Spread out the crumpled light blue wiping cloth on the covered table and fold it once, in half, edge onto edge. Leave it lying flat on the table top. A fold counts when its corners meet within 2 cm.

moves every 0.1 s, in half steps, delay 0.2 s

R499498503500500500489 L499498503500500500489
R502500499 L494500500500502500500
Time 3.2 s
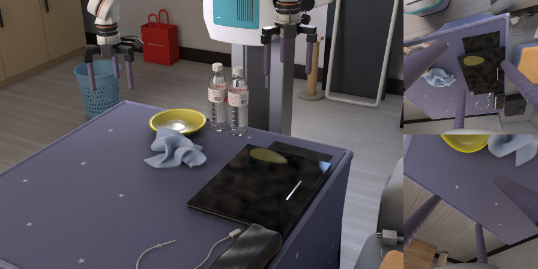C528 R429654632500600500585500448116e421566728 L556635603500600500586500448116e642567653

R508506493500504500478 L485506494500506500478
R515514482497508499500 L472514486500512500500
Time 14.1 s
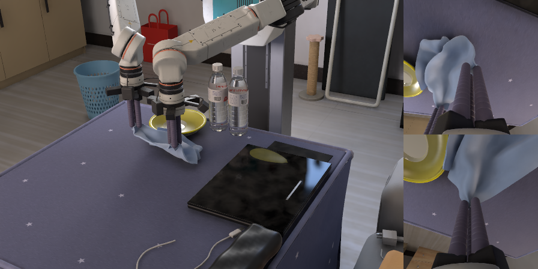C528 R446678611500600500575500434009e437585705 L476678578500600500496500400009e557595632

L501498504
L501496504
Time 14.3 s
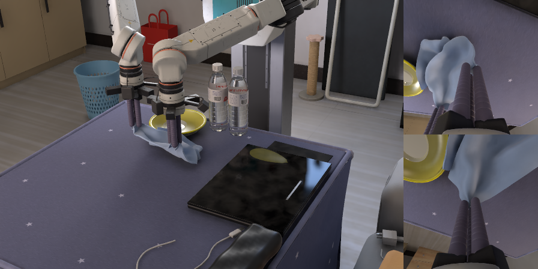C528 R446678611500600500575500434009e437585705 L476678578500600500496500400009e557594632

R502490506500498500500 L506488506500498500500
R505478509500496500500 L513478513500496500500
R512460515500492500500 L520460523500492500500
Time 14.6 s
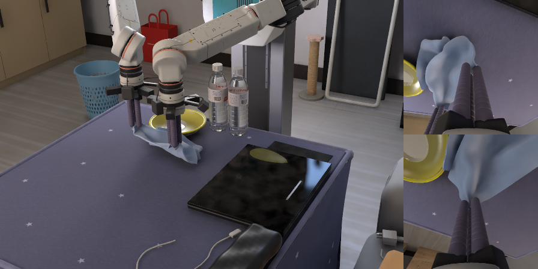C528 R446678611500600500575500434009e437585705 L476678578500600500496500400009e557594632

R518446521500490500500 L529446530500490500500
R521432524500488500500 L538432536500488500500e547454496
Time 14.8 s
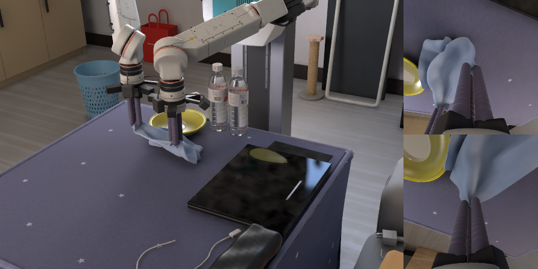C528 R447676611500600500576500435009e436584706 L477676579500600500497500400009e559592632

R522426528502486499500 L542424541502486499500e553452501
R522422528502486499500 L542420543502486499500e553450505
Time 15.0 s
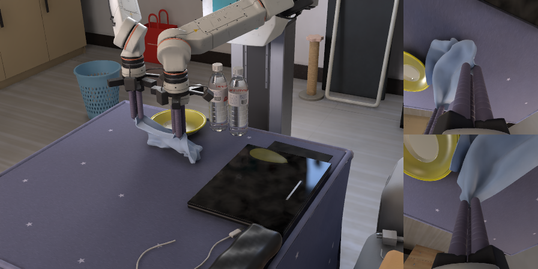C528 R448671613500600499578500438009e435579708 L480671582500600499501499400009e565586631

R524422528502486499500 L542420543501486497500e548448511
R524422528500486500500 L544420542501484497500e543450513
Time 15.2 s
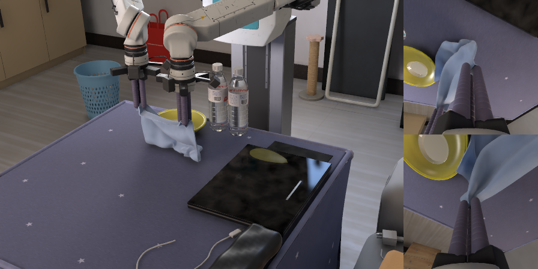C528 R451663616500600500582500442009e435574711 L485663586499600499507499400009e572580631

R522424526500486500500 L544422542504484499500e543454515
R521430524502486499500 L539430539502488499500e538458517
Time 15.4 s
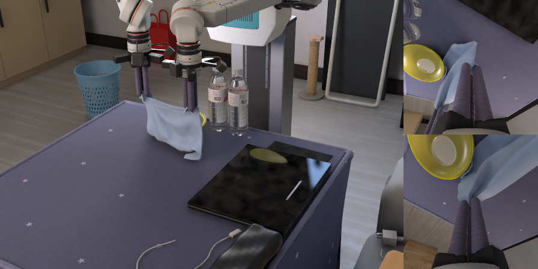C528 R454654619500600500585500447009e435568714 L490654591499600499512499401009e579574632

R518440521502488499500 L533440533501490497500e529468515
R512458515502492499500 L521456524501492497500
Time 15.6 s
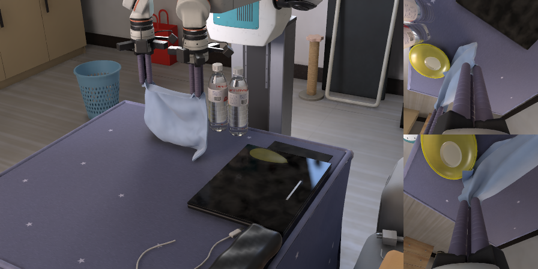C528 R457644622500600499588500453009e435561718 L496644596499600500519500402009e587565635

R508476510 L513472514502494499500
R504488505500498500500 L505488509
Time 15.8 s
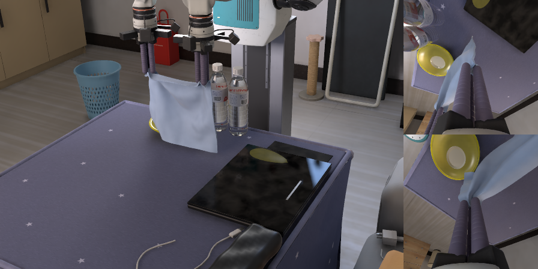C528 R458639624500600500590500456009e435560719 L498639598500600499522499402009e589564636

L501494504
R499498504
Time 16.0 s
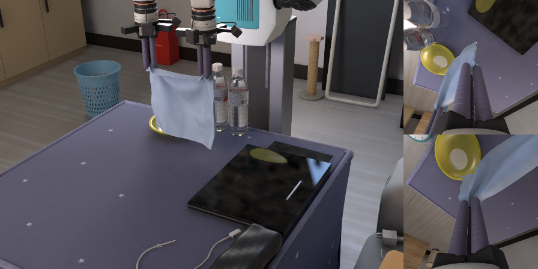C528 R459636625500600500590500457009e436558719 L500636600500600500524500403009e591562637

hold
hold
